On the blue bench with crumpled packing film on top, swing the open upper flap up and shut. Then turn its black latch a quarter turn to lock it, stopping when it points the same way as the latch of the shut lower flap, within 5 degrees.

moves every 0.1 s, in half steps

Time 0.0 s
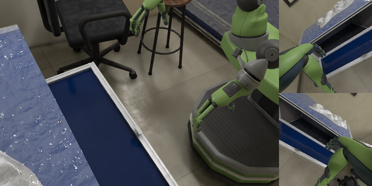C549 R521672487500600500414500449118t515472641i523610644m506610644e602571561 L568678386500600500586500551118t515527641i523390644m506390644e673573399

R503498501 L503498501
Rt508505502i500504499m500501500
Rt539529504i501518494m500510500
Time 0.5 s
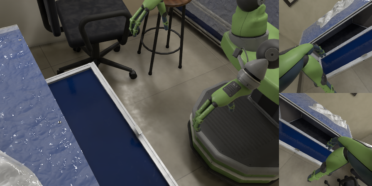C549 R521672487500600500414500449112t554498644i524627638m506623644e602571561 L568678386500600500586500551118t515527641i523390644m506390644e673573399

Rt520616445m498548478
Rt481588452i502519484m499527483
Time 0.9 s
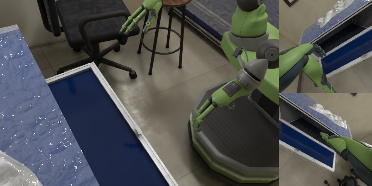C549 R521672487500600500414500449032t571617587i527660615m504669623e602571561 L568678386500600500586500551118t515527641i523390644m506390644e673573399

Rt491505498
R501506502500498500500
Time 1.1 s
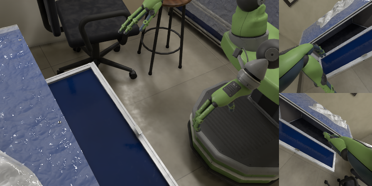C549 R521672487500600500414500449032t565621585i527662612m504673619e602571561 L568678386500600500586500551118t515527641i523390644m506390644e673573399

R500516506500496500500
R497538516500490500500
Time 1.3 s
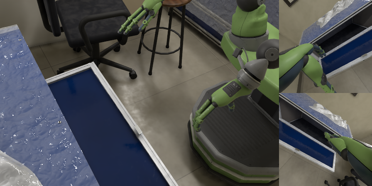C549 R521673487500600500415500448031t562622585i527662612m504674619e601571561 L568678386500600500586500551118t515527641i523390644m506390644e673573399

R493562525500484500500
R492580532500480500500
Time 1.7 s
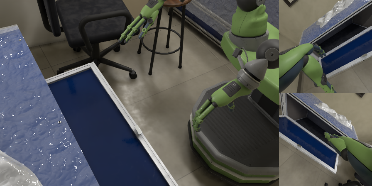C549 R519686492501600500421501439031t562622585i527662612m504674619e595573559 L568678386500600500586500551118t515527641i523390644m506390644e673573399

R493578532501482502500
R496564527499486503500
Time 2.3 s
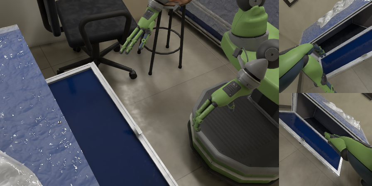C549 R518703499500600500430500429031t562622585i527662612m504674619e584579562 L568678386500600500586500551118t515527641i523390644m506390644e673573399

R492586534498488501500
R489612544500488500500e420548492
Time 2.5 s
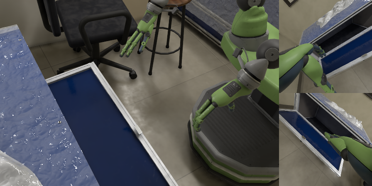C549 R517709501500600500432500426031t562622585i527662612m504674619e579582564 L568678386500600500586500551118t515527641i523390644m506390644e673573399

R488624548500490500500e413550465
R488624548500492500500e413550444
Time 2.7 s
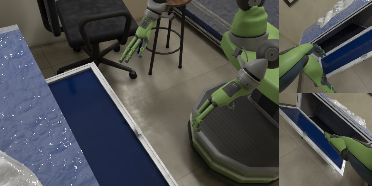C549 R515720505500600500435500424031t562622585i527662612m504674619e571587562 L568678386500600500586500551118t515527641i523390644m506390644e673573399

R489624550e409558435
R489624550e409566427
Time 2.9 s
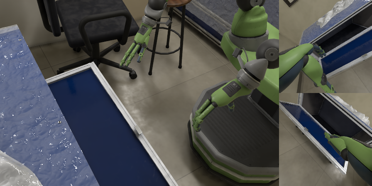C549 R514731509501600499436500423031t562622585i527662612m504674619e563591556 L568678386500600500586500551118t515527641i523390644m506390644e673573399

R487624550e410576422
R488624548e411590413
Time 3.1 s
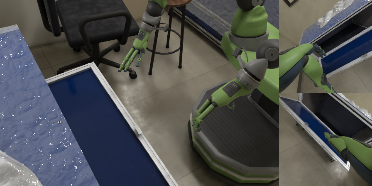C549 R513743514501600499437500423031t562622585i527662612m504674619e555598550 L568678386500600500586500551118t515527641i523390644m506390644e673573399

R489626544e413602406
R492626534e417616401
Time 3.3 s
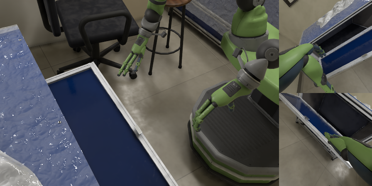C549 R512754518501600499436500423031t562622585i527662612m504674619e548606542 L568678386500600500586500551118t515527641i523390644m506390644e673573399

R493628523e425628392
R489626510e438638381
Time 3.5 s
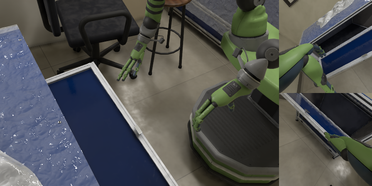C549 R511765520501600499436500423031t562622585i527662612m504674619e541617533 L568678386500600500586500551118t515527641i523390644m506390644e673573399

R482622497e454644376
R472606486e470630396
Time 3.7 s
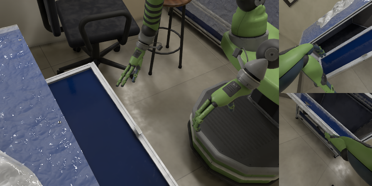C549 R510776520501600499436500423031t562622585i527662612m504674619e536630523 L568678386500600500586500551118t515527641i523390644m506390644e673573399

R463586476 L502498499
R455560472
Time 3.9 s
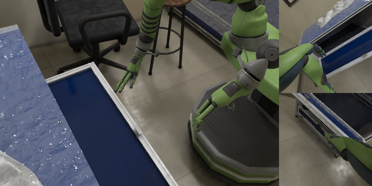C549 R507785519501600500437500423031t562622585i527662612m504674619e534640515 L568678386500600500586500551118t515527641i523390644m506390644e673573399

R453536473
R461518477
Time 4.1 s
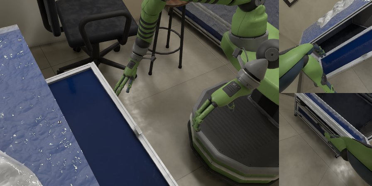C549 R503789516501600500436500423031t562622585i527662612m504674619e534644514 L568678386500600500586500551118t515527641i523390644m506390644e674573399

R472506484
R484500490
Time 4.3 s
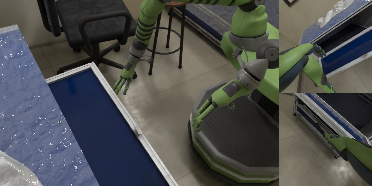C549 R499790514500600500436500423031t562622585i527662612m504674619e534646513 L568678386500600500586500551118t515527641i523390644m506390644e674573399

hold
hold
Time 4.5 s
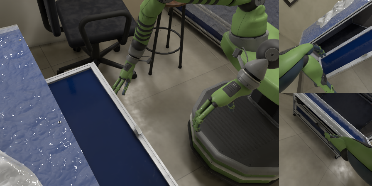C549 R498790514500600500436500423031t562622585i527662612m504674619e534646513 L568678386500600500586500551118t515527641i523390644m506390644e674573399

hold
R502498499
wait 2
R502496499
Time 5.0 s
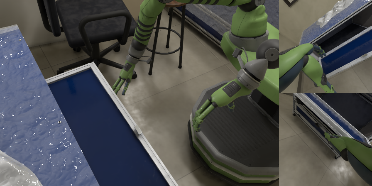C549 R499790514500600500436500423031t562622585i527662612m504674619e534646513 L568678386500600500586500551118t515527641i523390644m506390644e673573399

hold
hold
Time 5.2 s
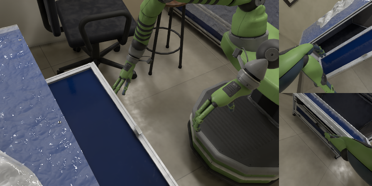C549 R499790514500600500436500423031t562622585i527662612m504674619e534645513 L568678386500600500586500551118t515527641i523390644m506390644e673573399

hold
R500490500 L497500503498502501500t500499500i500501500
R499478498 L489502506494506502500t500498501i500503500m500503500
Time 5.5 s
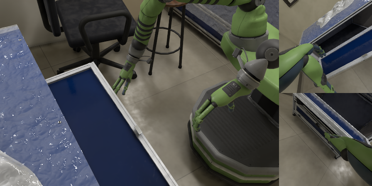C549 R499789514500600500436500423031t562622585i527662612m504674619e534645513 L568678386500600499586500551118t515527641i523390644m506390644e673573399

R497454497 L474506511487512504500t500495502i500505500m500504500
R492430496500498500500 L463508514481518506500t500497501i500502500m500502500
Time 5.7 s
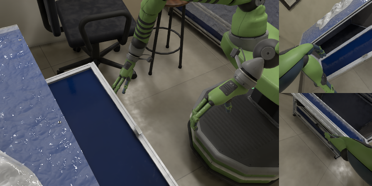C549 R499786514501600501436501423029t562622585i527662612m505670624e534643513 L565679387499600495588503547116t515525642i523394644m506393644e672574400

R485400492497498503500 L449510519475524508500t500496501
R476378485494500506500m498508491 L442512521471528507500t500493502i500502501m500501500
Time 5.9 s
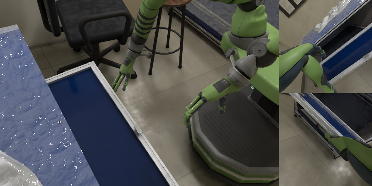C549 R499779514502600502438502422024t562622585i528660614m507662631e536637513 L560680388496599488591508540114t515522643i523393644m506392644e668574400

R465362478489502510500m496513486 L436514523467530509500t500498500i500505500m500505500
R455360471487502511500m495515484 L434516524468532510500t500496500
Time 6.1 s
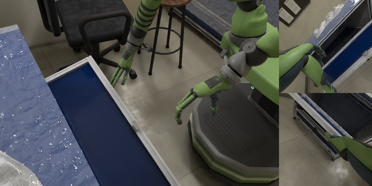C549 R496768513500600500437500422024t562622585i528660614m508662631e539627514 L554681390493597478594514530108t515519643i523397644m506395644e663575401

R445364465487502511500i499503497m495516482 L436518523468532510500m500505500
R436368460487502511500m494518480 L436518523468532510500t500496500i500504500m500505500
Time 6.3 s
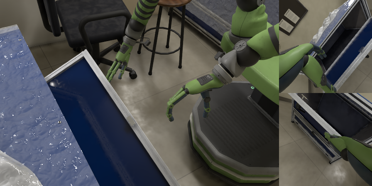C549 R492757510497600497438495422026t562622585i527662612m507664629e543619516 L548683391488595470596519519104t515517643i523398644m506398644e658576402

R428376454487502511500i499503497m493518480 L436518523468530510500i500505500m500505500
R423384451487502511500i500499500m493513485 L435516521468530510500t499498502m500505500
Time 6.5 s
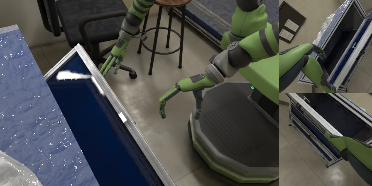C549 R486747506494600493438491422031t562622585i527664611m504673620e546613518 L542684392482591462597523508098t515515643i523402644m506401644e652578402

R416394447487502511500i500499501m494511485 L435516521468532510500t500497500i500505500m500505500
R409402447487502511500m496509488 L437516520468532510500t500498500i500505500m500505500
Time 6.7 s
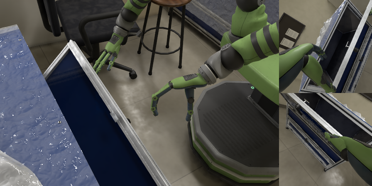C549 R479739501492599490438488422029t562622585i527662612m504670623e548609519 L535686394476586455597525497094t515514644i523405644m506404644e647581402

R402412444487502511500m496512484 L438518522468532510500t500494499i500505500m500505500
R399422440487502511500m496512483 L437518520468530510500t500495499i500505500m500505500
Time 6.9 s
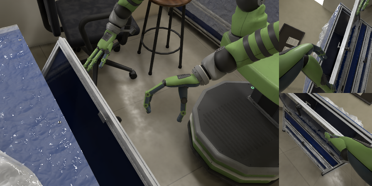C549 R471732497491599488438485423031t562622585i527663612m503674619e549608519 L529687395469581450595527485089t515511644i523408644m506407644e642584402

R401434440487502511500m497509487 L437518520467532509500t500497499i500505500m500505500
R406446444487502511500m497505492 L437518520467532509500t500496498i500505500m500505500
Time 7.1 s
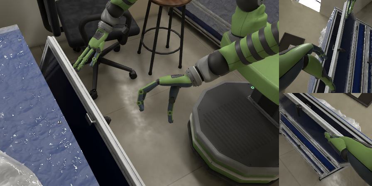C549 R462727491489598485439481423031t562622585i527662612m502675619e548609517 L523688397462575445592527473086t515511644i523411644m506411644e637587402

R419458451489502510500m498510485e482532485 L437518518468532510500t500496498i500505500m500505500
R429474458492502509500m499505492e481536481 L437520518468532510500t500495501i500505500m500505500
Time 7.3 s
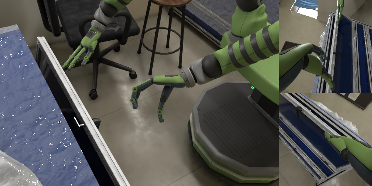C549 R455724487486597482439478424032t562622585i527662612m502676617e547612517 L517690398455568442589526462079t515508643i523414644m506414644e633590402

R442484464m500509486e482536483 L436520517468532510500t500495501i500505500m500505500
R453488471496500506500m501504492e483534487 L437518518468532510500t500495501i500505500m500505500
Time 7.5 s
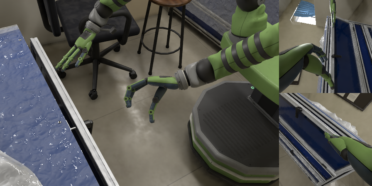C549 R449723483485597481439476425033t562622585i527662612m502678614e545615515 L510691400448561440584524451073t515505644i523417644m506417644e628594401

R461490477m501504492 L439520518468530510500t500495501i500505500m500505500
R466492479m501503492 L438520516468530510500t500495501i500505500m500505500
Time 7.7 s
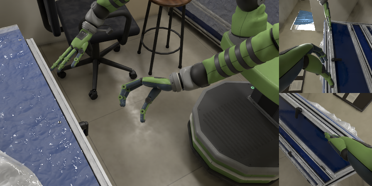C549 R446722481484597480439475425033t562622585i527662612m502678614e544617514 L504693401440553440578521441067t515502645i523420644m506420644e624598400

R469494481m501501496 L438520516467532509500t500495501i500504500m500505500
R471496482m501501496 L435518515467532509500t500495501i500505500m500505500
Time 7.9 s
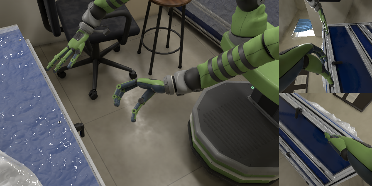C549 R443722479484597480439474425034t562622585i527662612m503680609e543620513 L498694402434545441572516432061t515499645i523423644m506423644e620602400

R476496485m501498504 L435518515467532509500t500495501i500504500m500504500
R481496487m501494509 L437518514470530510500t500495501i500505500m500505500e463562483
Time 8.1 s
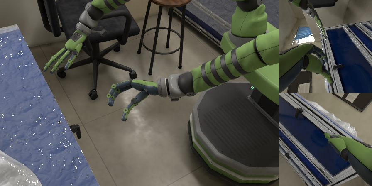C549 R441721478484597480439474425034t562622585i527662612m504679611e542622512 L492696404427538443565510424056t515496646i523425644m506425644e616607400

R486496490 L445516512471528509500t500496500e469558481
R492496494 L452514509475524508500t500496500i500503500e474552483
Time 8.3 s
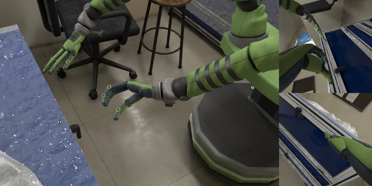C549 R439721477484597480439474425031t562622585i527662612m504674618e541623512 L486697405422531446558505419051t515494646i523428644m506428644e613612398

R497496497m500499502 L465508507481520506500t500496500e479538492
R499496498m499499502 L477506506489514504500i500502500m500501500e485528494
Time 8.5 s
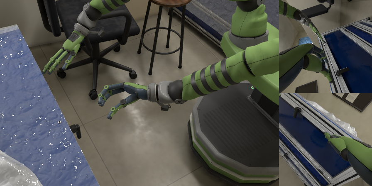C549 R439721477484597480439474425031t562622585i527662612m505673619e541624512 L483698406418527449553501415047t515491646i523429644m506428644e611616397

Lt500494501i500505499m500503499e492516496
Rm499501499 Lt499499500i501500500m500501500
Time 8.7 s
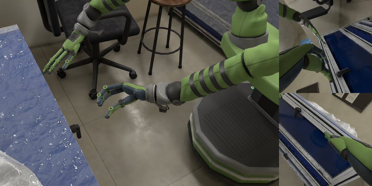C549 R439721477483596479440473425030t562622585i527662612m505672621e541624512 L482698406417526451551500414043t515488646i523432643m506430643e611617397

L500498500i500499500
Rm498502498
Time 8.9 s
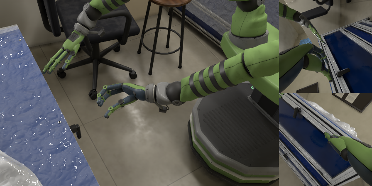C549 R439721477483596479440473425030t562622585i527662612m505672621e541624512 L482698406417526451551500414044t515489646i523430644m506430644e611617397

Rm498502497 Lt500501500m500499500
hold
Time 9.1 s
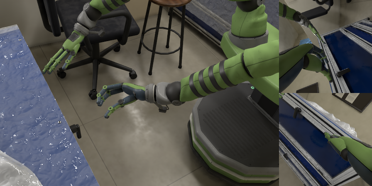C549 R439721477483596479440473425030t562622585i527662612m505672620e541624512 L482698406417526451551500414045t515489646i523430644m506429644e610617397

Rm498503497
L504496499
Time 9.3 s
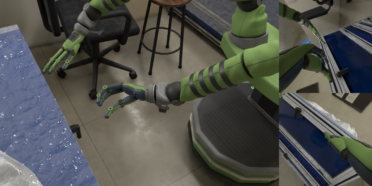C549 R439721477483596479440473425030t562622585i527662612m505673620e541624512 L482698406417526451551500414045t515489646i523430644m506429644e610617397

Rm497503497 L504494499
Rm497501498
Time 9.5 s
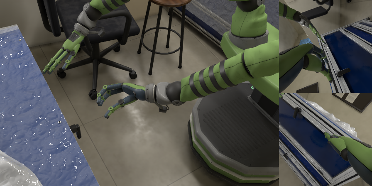C549 R439721477483596479440473425031t562622585i527662612m505673621e541624512 L482698406417526451551500414045t515489646i523430644m506429644e611617397

hold
Rm497503496 L503498501
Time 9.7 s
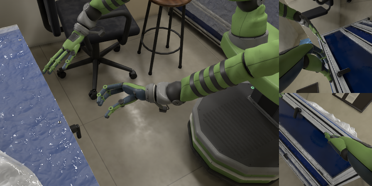C549 R439721477483596479440473425030t562622585i527662612m505672620e541624512 L482697406417526451551500414045t515489646i523430644m506429644e611617397

Rm497504495
hold
L499502498t500499500m500501500
Rm497504495 L494508494
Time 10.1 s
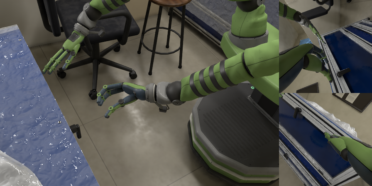C549 R439721477483596479440474425031t562622585i527662612m505673620e541624512 L482698406417526451551500414045t515489646i523430644m506429644e611617397

L481522487m501500500
L466538479t500495501i500504500m500501500
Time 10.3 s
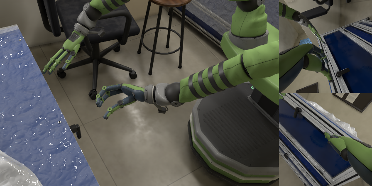C549 R439721477483596480440474425031t562622585i527662612m504673619e541624512 L481699405417526451551500414044t515489646i523430644m506430643e610619397

L451556472t500498500i500502500m500502500
Rm497504495 L440568465t500497501m500501500
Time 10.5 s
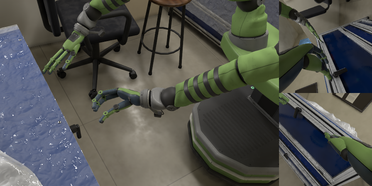C549 R439721477483596480440474425031t562622585i527662612m504673619e541624512 L476704403417526451551500414040t515486647i523432644m506430643e607624396

L437570462t500490500i500506498m500504499
L438562463t500496500i500504500m500504500
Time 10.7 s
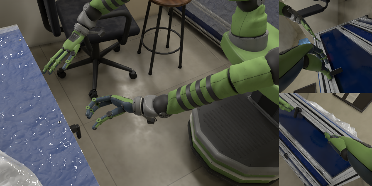C549 R439721477483596480440474425031t562622585i527662612m504673619e541624512 L471710400417526451551500414037t515484647i523433643m506431643e603633396

L445546467i500504500m500504500
L456530474t500497499i500502501m500504500
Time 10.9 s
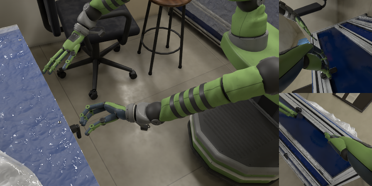C549 R439721477483596480440474425031t562622585i527662612m504673619e541624512 L465715397417526451551500414030t515481647i523436643m506435643e601642395

L470516478i500504501m500504501
L481508485m500504501
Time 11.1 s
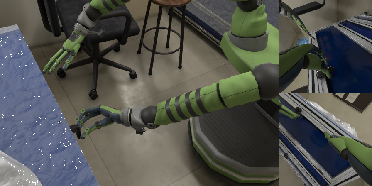C549 R439721477483596480440474425031t562622585i527662612m504673619e541624512 L462717394417526450551500414025t515478647i523438644m506437643e600647395

L489502493498502501500t500499500i500505500m500504500
Li500506500m500506500
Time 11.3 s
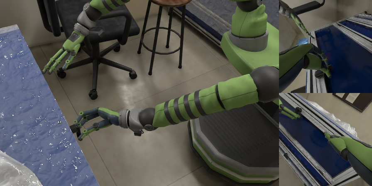C549 R439721477483596480440474425031t562622585i527662612m504673619e541624512 L461718393417526451551500414023t515477647i523440644m506439644e599649395

Rm497505495 Li500506500m500506500
L500496500i500501500m500505500
